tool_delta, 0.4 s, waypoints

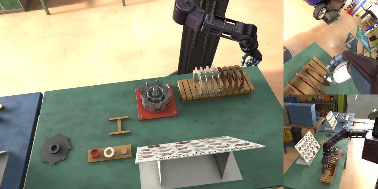R 444 725 670, -16 99 -2, 98 16 11, 11, tips 13 28 104, 20 51 105, 6 51 106, -8 34 55, -17 33 50. Base. Camera 912, -5 81 58, 100 6 0

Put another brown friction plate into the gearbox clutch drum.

R499503534500500500499t500502500i500498500m500497499r500500500l500500500 B500500500
